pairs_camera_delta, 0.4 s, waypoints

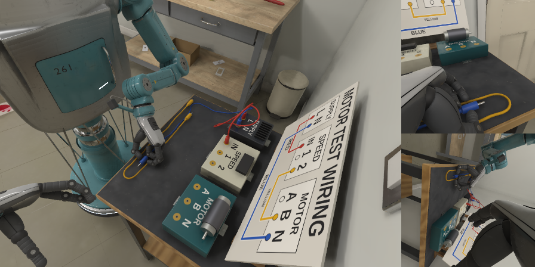R -244 169 401, 77 59 23, 35 -70 62, 96, tips 15 -12 123, 21 106 124, 4 106 125. L -170 86 666, -36 89 29, -85 -44 28, 10, tips 18 -29 107, 18 -66 107, 7 -43 74. Base. Camera 579, 7 -63 -77

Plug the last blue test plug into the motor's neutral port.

R: position x=+0 y=+0 z=+0 thumb thumb_x=+0 thumb_y=+0 thumb_z=+0 index index_x=+0 index_y=+0 index_z=+0 middle middle_x=+0 middle_y=+0 middle_z=+0 | L: position x=+0 y=+3 z=+3 rotation rx=+0.0 ry=+0.0 rz=-0.1 grip=+1 thumb thumb_x=+0 thumb_y=+1 thumb_z=+0 index index_x=+0 index_y=+0 index_z=+0 middle middle_x=+0 middle_y=+0 middle_z=-1 | base forward=+0 left=+0 turn_left=+0.0
